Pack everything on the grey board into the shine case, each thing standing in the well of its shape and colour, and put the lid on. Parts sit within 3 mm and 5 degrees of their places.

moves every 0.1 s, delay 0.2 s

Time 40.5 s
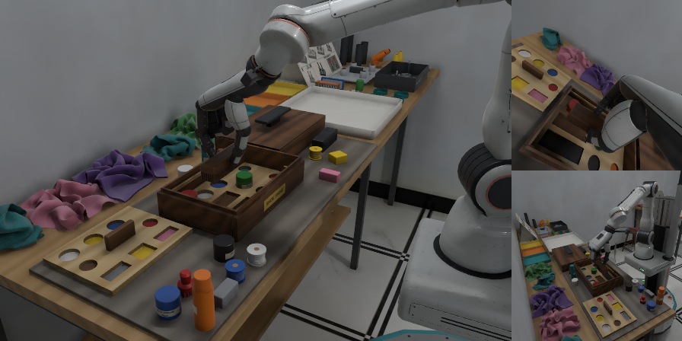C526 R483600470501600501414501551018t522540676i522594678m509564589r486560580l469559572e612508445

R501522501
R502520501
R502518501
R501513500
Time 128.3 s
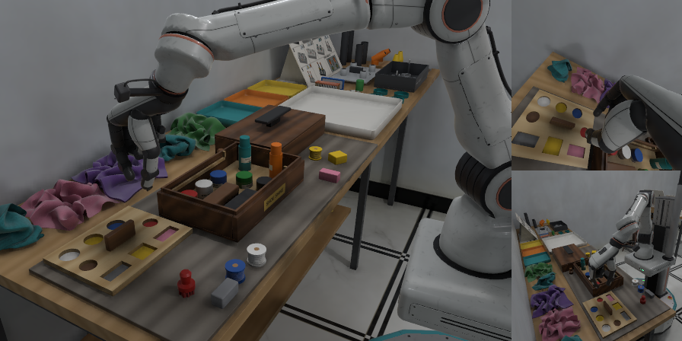C526 R443596442499600498422500563017t521540676i522594678m509561605r486557594l470555585e574520439

R488523483501491500500t500501500i500499500m500500501r500500499
R494530491500495501500t500504499i500496499m500501498r500500498l500500498
R499530498t500499500i500501500m500501501r500500501l500500501
R501528502l500500501
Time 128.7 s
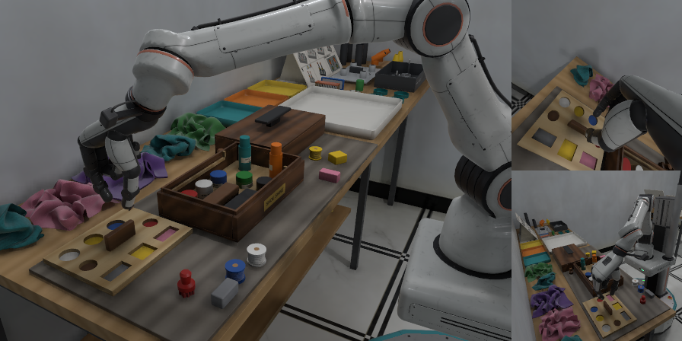C526 R437605434501600501414501551013t522542676i522591677m509562604r486557592l470556584e568524437

R501522502i499503501
R501516501
R501513501
R501510501
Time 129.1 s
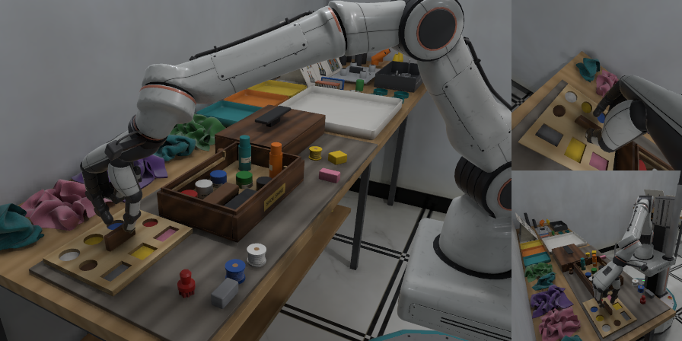C526 R437615434501600500414501551016t521540676i521594678m509562606r486558594l470556585e567525437

R501507500
R502503500
hold
R501499501
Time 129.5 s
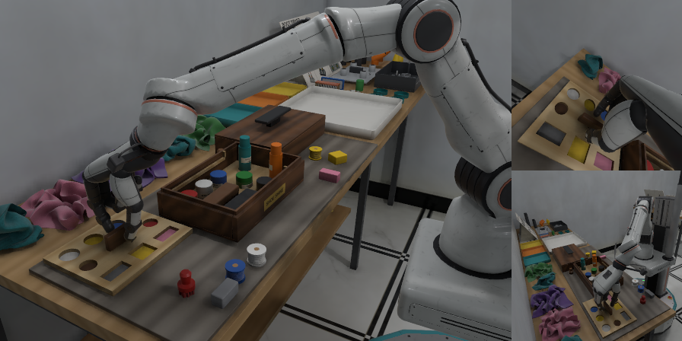C526 R437619434501600500414500551017t521540676i521594678m509562606r486558594l470556585e566525436

hold
Rt500502500i500497500
Rt500505499i500496499m500500499r500500499
R500498501t500502500i500498500m499500500r500499500
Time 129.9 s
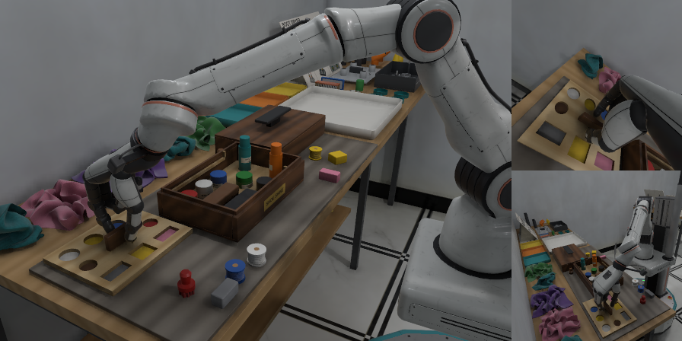C526 R437619434500600500414500551015t521541676i521592678m509562606r486558594l470556585e566525436

Rt500504500i500496500
R501499501
Rt500503500i500495500
Rt500503500i501495500
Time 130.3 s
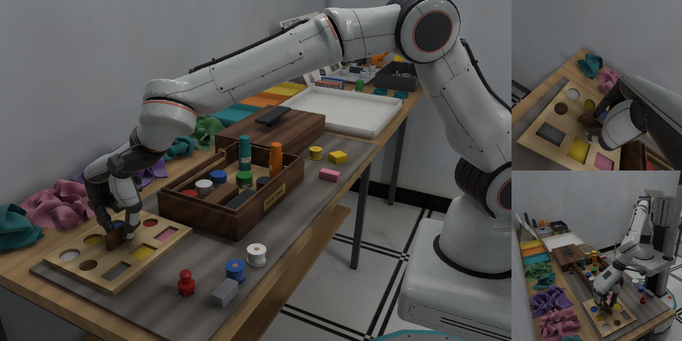C526 R437619435500600500414500551008t522546676i522588678m508562605r486557594l470556585e566525436

Rt500503500i501495500
Rt500503500i501495500
Rt500503500i500495500
Rt500503500i500495500
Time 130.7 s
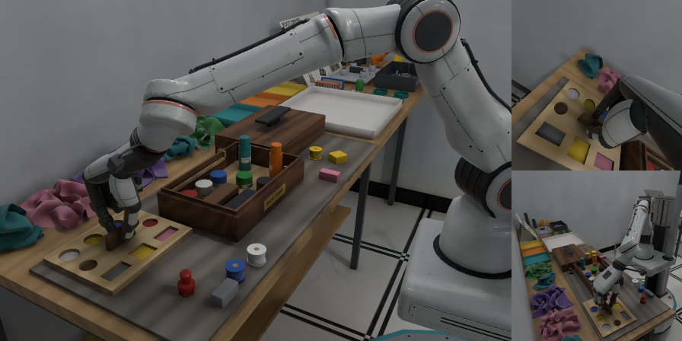C526 R437619435500600500414500551003t522548676i523583678m508562605r486557594l470556585e566525437

Rt500499500i500495500
Rt500504499i500496499
Rt501512496i502488495m501500496r500501497l500500497
Rt502521493i504481492r500500496l501500496
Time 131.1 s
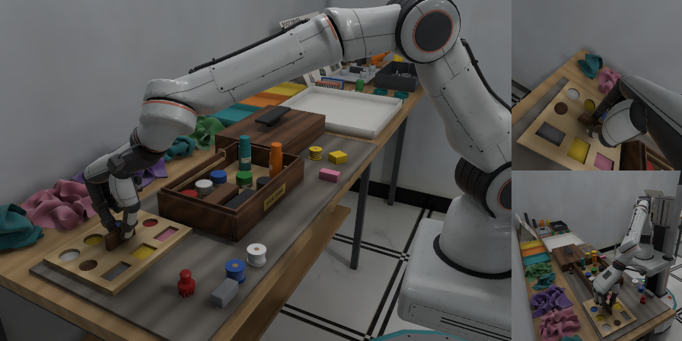C526 R436619435500600500414500551000t522549676i523579679m508562605r486557594l470556585e566525437

Rt502522492i504480491m501500495r500500496l501501496
Ri503480492m500500495r500500496l501501496
Rt501521493r500500496l501501496
Rm500500496r500501496
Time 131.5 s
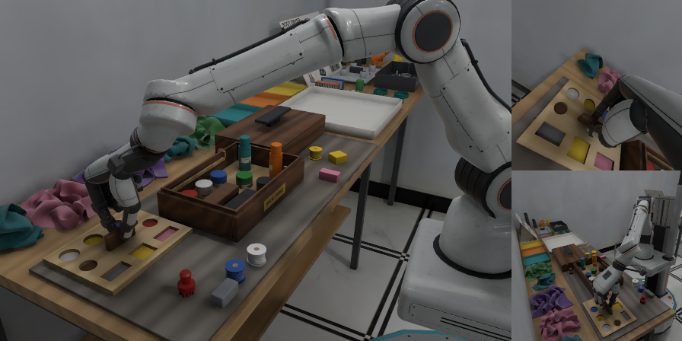C526 R437619435500600500414500551000t522551676i524578678m509562599r486557589l470556580e566525436

Rm500500496r500501496l500501497
hold
Rm500500496r499501496l500501497
Rm500500496l500501497
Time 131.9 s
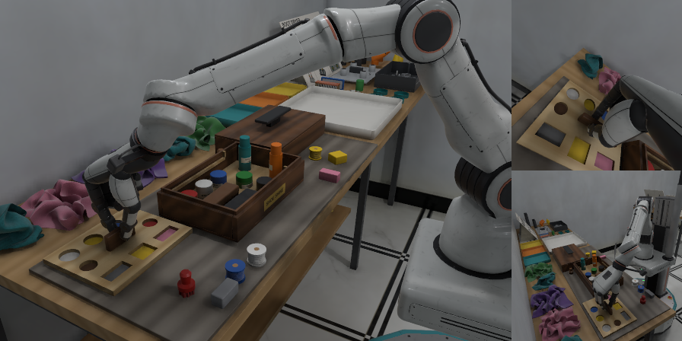C526 R437619435500600500414500551000t521551676i523579678m509562594r486558584l470558575e566525436

R501497501
R502497501m500501497r500502498l500501498
hold
hold
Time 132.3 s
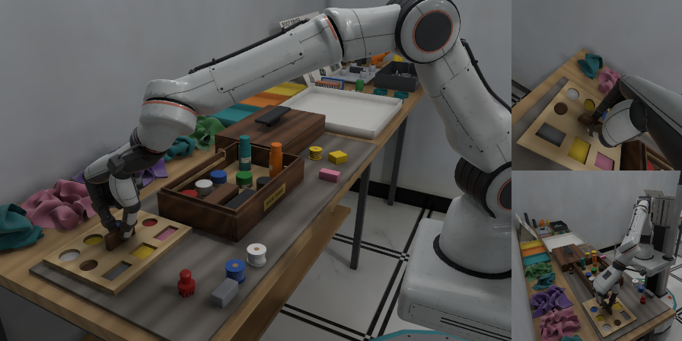C526 R437619435500600500414500551000t521551676i523579678m509563590r486559580l469559572e566525437

Rt503520493r499502499
hold
R501497500
R501495500
R501491500
R501488500
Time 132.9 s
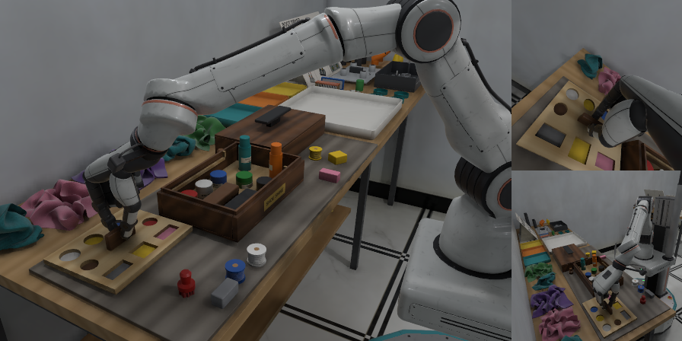C526 R437618435500600500414500551000t521551676i523579678m509564590r485561580l469559572e566525437

R501484500
R501481500
R501478500
R500477499
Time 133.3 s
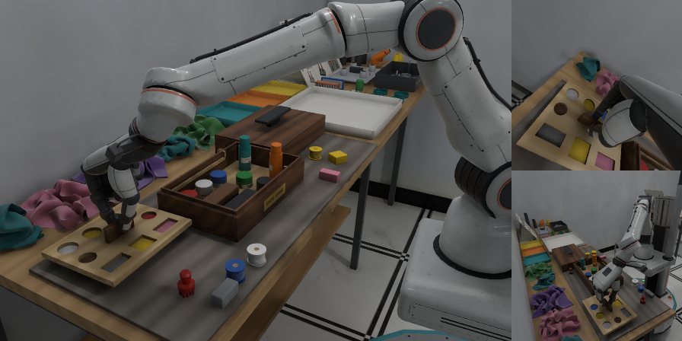C526 R437612435500600500414500551000t521551676i523579678m509564590r485561580l469559572e567524437

R500476499
R500478500
R501481500
R501484500
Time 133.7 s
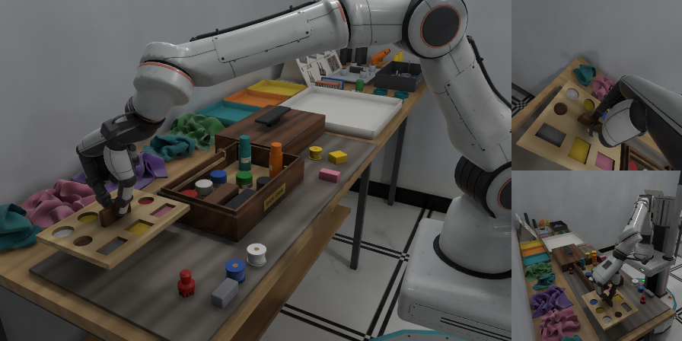C526 R436603434500600500414500551000t521551676i523579678m509564590r485561580l469559572e568523437

R501487500
R501490500
R501494500
hold
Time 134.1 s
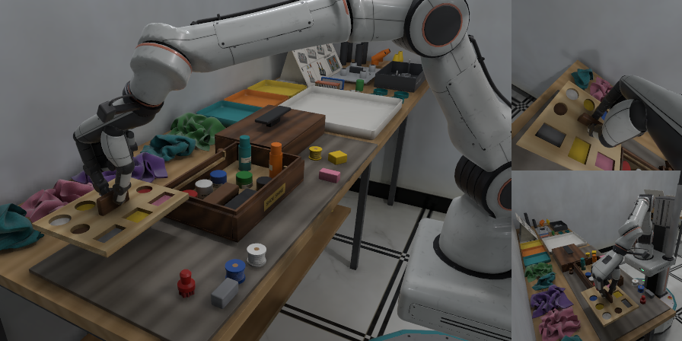C526 R436598434500600500414500551000t521551676i523579678m509564590r485561580l469559572e569523437

R501498501
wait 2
R503498502
R506498504
R509498506
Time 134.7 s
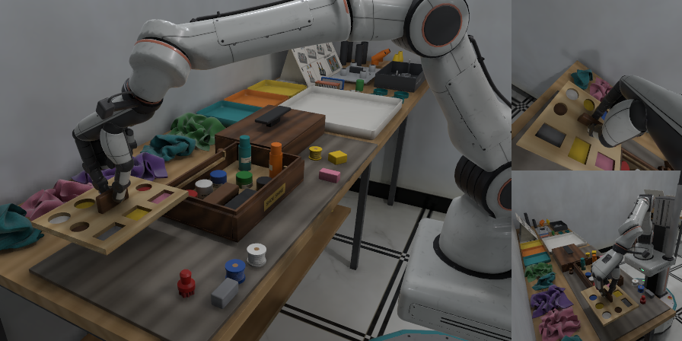C526 R436598434500600500414500551000t521551676i523579678m509564590r485561580l469559572e569523437

R511498508
R513497511
R516498513
R519497516
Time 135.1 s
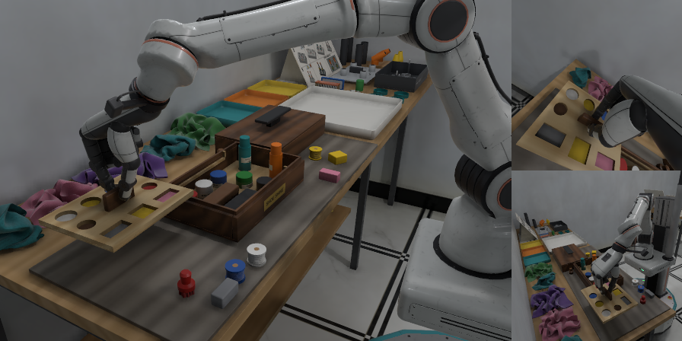C526 R440598437500600500414500551000t521551676i523579678m509564590r485561580l469559572e573520438

R522498518500501500500
R524498521
R527498523
R528497524501500500500
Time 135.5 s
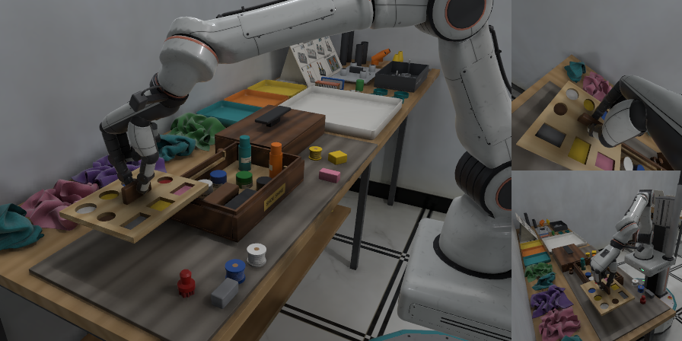C526 R449598445500600500414500551000t521551676i523579678m509564590r485561580l469559572e582516441

R528498523501501500500
R528498524
R528498524
R529498524
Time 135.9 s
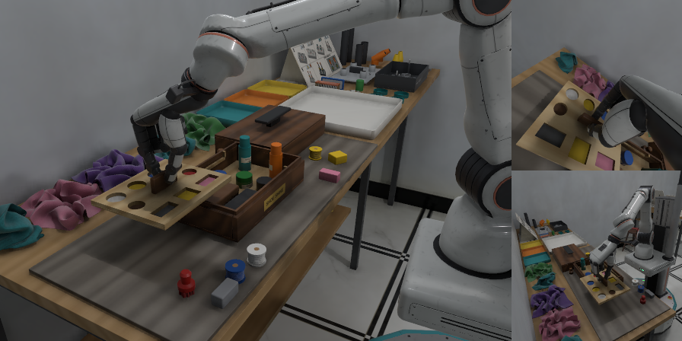C526 R461598455499600500415499552000t521551676i523579678m509564590r485561580l469559572e593511444

R529499524
R527498523
R527498523501501500500
R525498521
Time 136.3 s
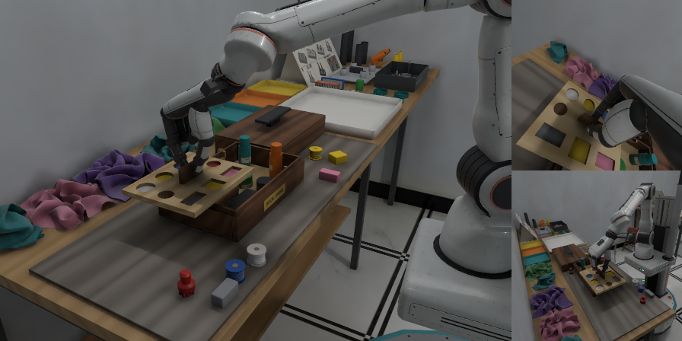C526 R473598466499600500415499552000t521551676i523579678m509564590r485561580l469559572e605509445

R523499519
R520499517
R517500514
R513501511
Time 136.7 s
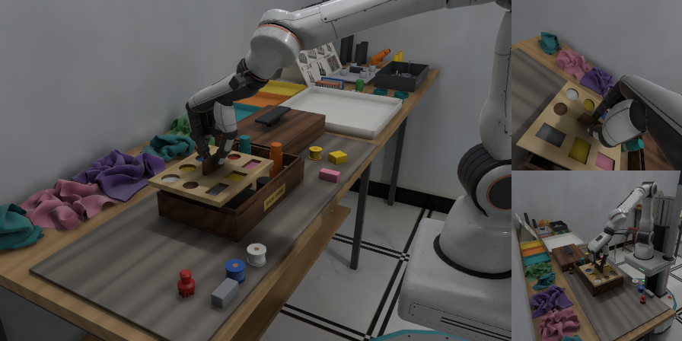C526 R483598474498600501415498553000t521551676i523579678m509564590r485561580l469559572e613508445

R509504508
R505505505
R503504503
hold
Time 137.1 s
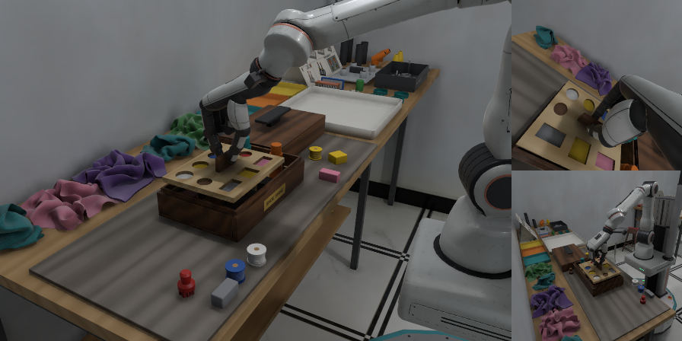C526 R486599478499600501415498553000t521551676i523579678m509564590r485561580l469559572e616508445

hold
hold
hold
R500499500
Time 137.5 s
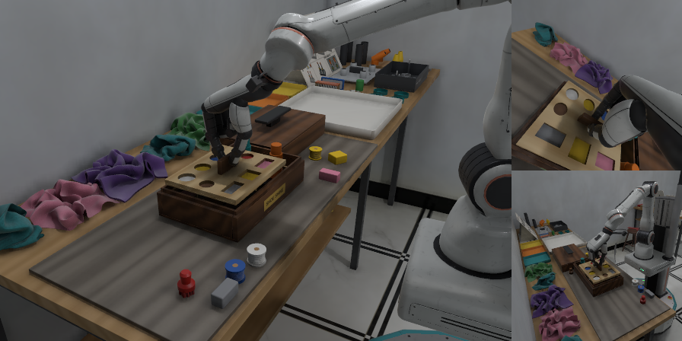C526 R487600478499600501415499553000t521551676i523579678m509564590r485561580l469559572e616508445

R500500500
hold
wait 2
R501499500500501500500
R501501501
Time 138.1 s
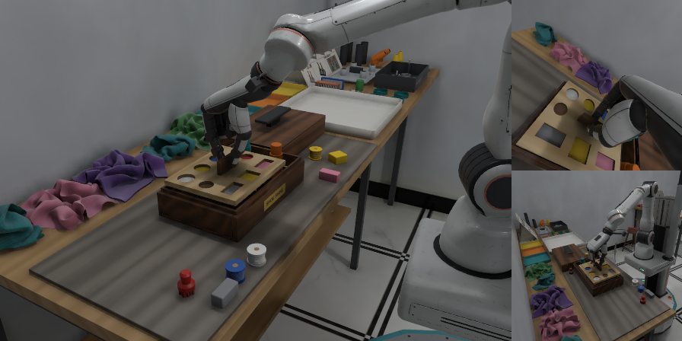C526 R486601478499600501415499553000t521551676i523579678m509564590r485561580l469559572e615508445

R501502501
hold
R501500500
hold
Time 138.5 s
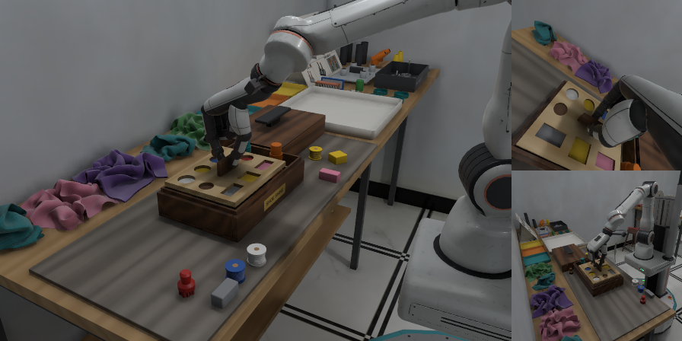C526 R486602478499600501416499553000t521551676i523579678m509564590r485561580l469559572e615508445

R501500500
R501500500
hold
R501500500
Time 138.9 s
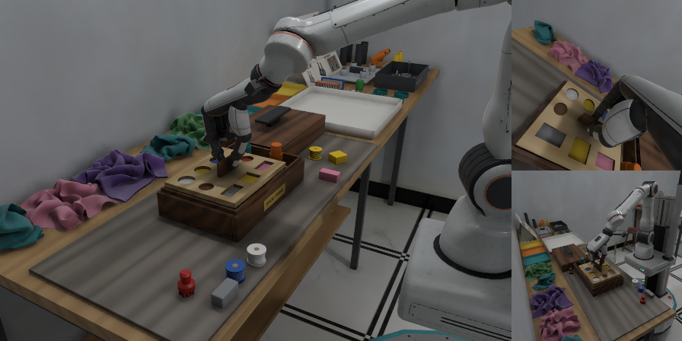C526 R486602478499600501416499554000t521551676i523579678m509564590r485561580l469559572e615508445

hold
R501501500
R501501500
R501502500
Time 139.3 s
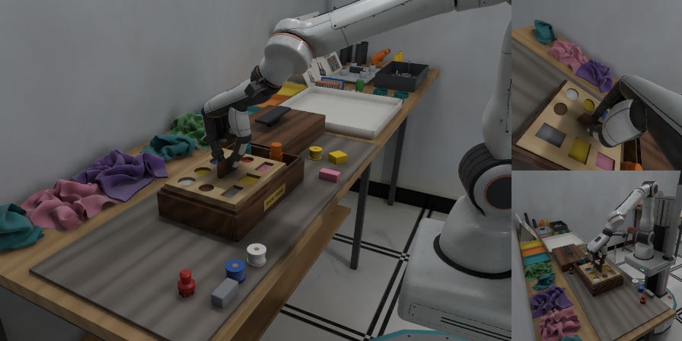C526 R487603478499600501416499553000t521551676i523579678m509564590r485561580l469559572e615508445

R501501501
R501501501
R501501500
R501502500
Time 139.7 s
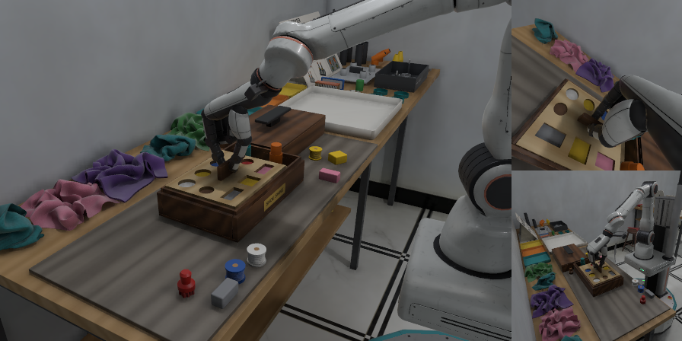C526 R487604478499600501415499553000t521551676i523579678m509564590r485561580l469559572e614508445

R501501500
R501501501
hold
R501500500
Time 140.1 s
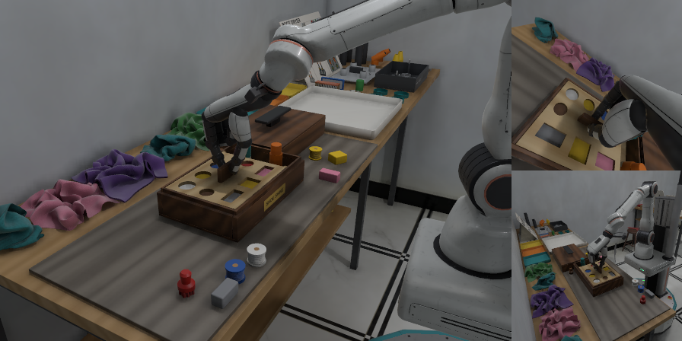C526 R487605478499600501416499553000t521551676i523579678m509564590r485561580l469559572e614508445

R501500500
hold
hold
hold
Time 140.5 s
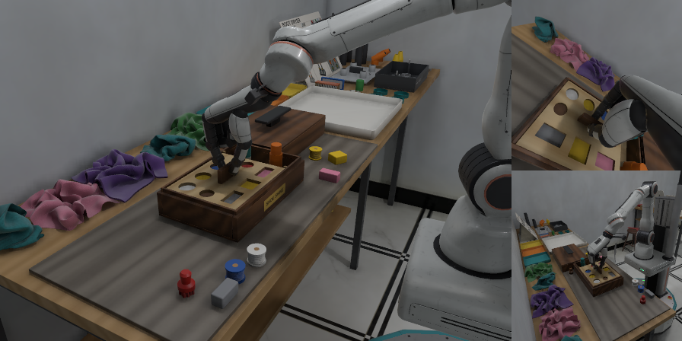C526 R487606478499600501416499553000t521551676i523579678m509564590r485561580l469559572e614508445

R501500500t502510497i502489496
Rt500499500i500499500
Ri500501500
Rt500499500i500502500
Rt500499500i500502500
Rt500498500i499502500
Rt500490500i498511499m500498504r500497504l501498505
Ri498511500m500496506r501496505l500498505
Rt500495500i499508500m500499510r500498508l501498508
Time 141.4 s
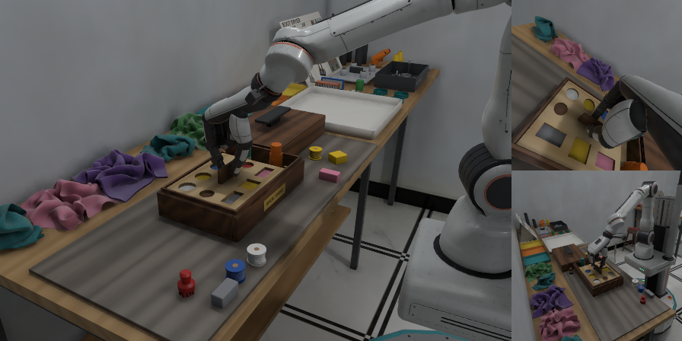C526 R487606478499600501416499553006t521546676i522584678m509563590r485560581l469559573e614508445

Rm499500506r500499505l501498506
Rm499500504r500500504l500500504
Rt500500501m500500503r500500503l500500502
Rm500500503r500500503l500500503
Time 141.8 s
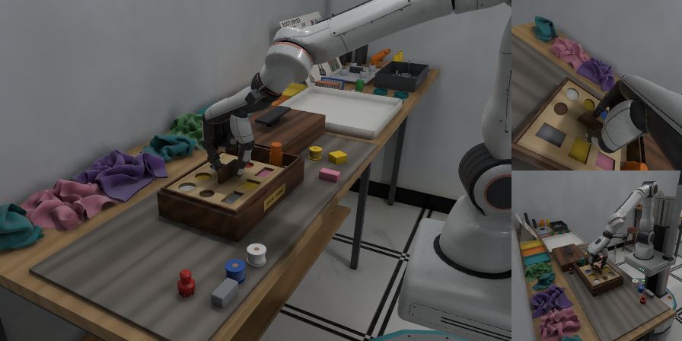C526 R487606478499600501416499553015t521541676i521592678m509561599r486557588l470556581e614508445

Rm500500503r500500503
Rm500500503r500500503
R500497501m500501503
R501493500
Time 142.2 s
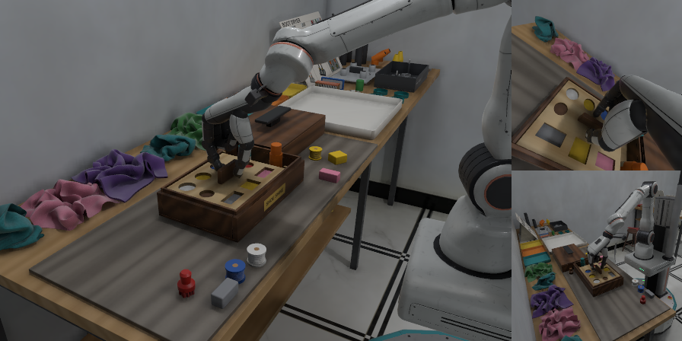C526 R487606478499600501416499553015t521541677i522592678m509560603r486557592l469556584e614508445

R501487500m499501502
R501481500
R503476502
R506471505500498500500
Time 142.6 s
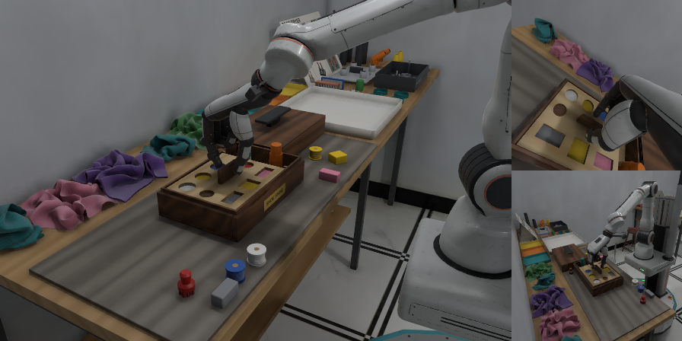C526 R487602478499600501416498553015t521541677i522592678m509561605r486557593l469556584e616508445

R514474511500494500500
R525485520499489500500
R532495526499487500500t500497500i500502500
R534499527500487500500
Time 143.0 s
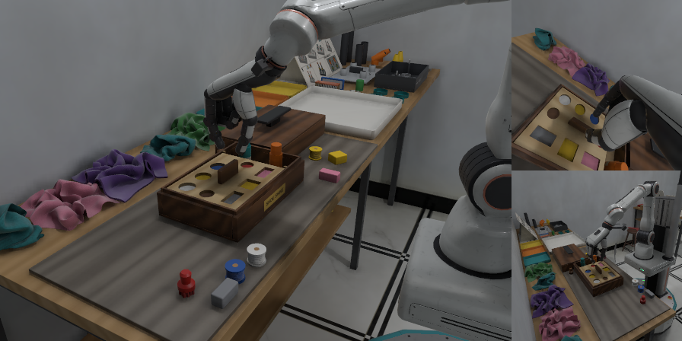C526 R493591483499600501411498546015t521541677i522592678m509561605r486557593l469556584e623508443

R534500526500487499500
R534501526500486499500
R533501526500486499500i499501500
R534501527500486499500t500498500i499503500
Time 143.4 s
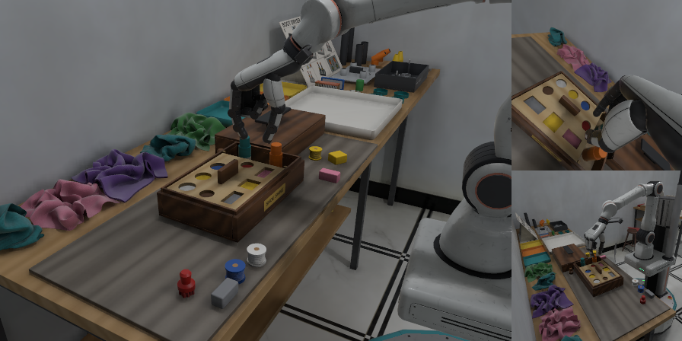C526 R505591493498600501404498529019t521538677i522594678m509562606r486557593l469556584e629509438

R535502528500485499500
R537502529500484498500
R537501529499484498500i500501500
R537501530499485498500t501497500i500503500
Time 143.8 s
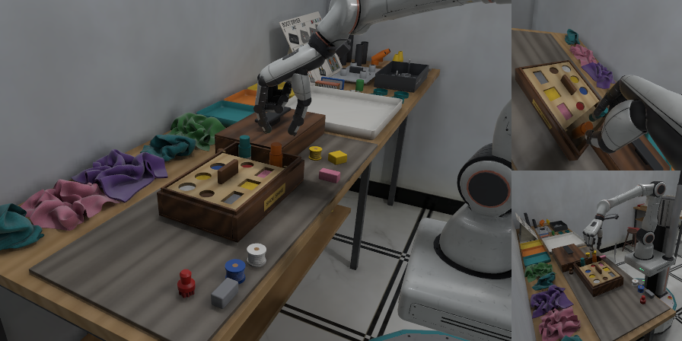C526 R521592506498600501400498504022t521536677i521596678m509562606r486557593l469556584e627509435

R537501529500485498500
R537502529500484497500
R537502529499484497500
R538503530499484497500t500496500i500504500
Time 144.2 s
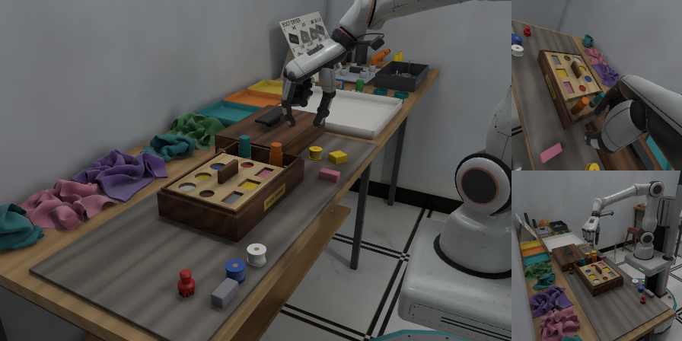C526 R537592518497600501402497481026t522534677i522599678m509562606r486557593l469556584e621508440

R538504530500485497500
R533511526500486497500
R528520522499488497500
R518528514499492496500
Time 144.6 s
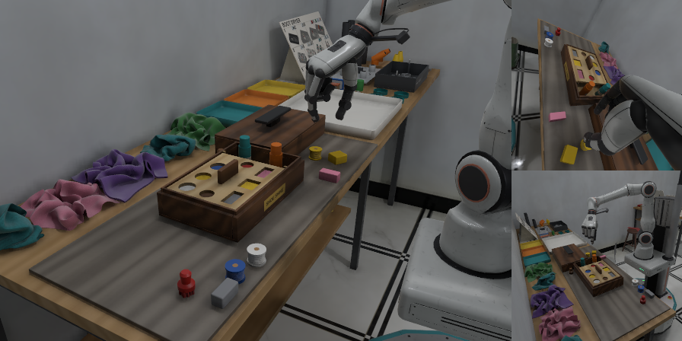C526 R552594531497600501409498459031t521530677i522602678m508562606r486557593l469556584e615508452

R510534507
R504534502500499498500
R502533500
R500529499
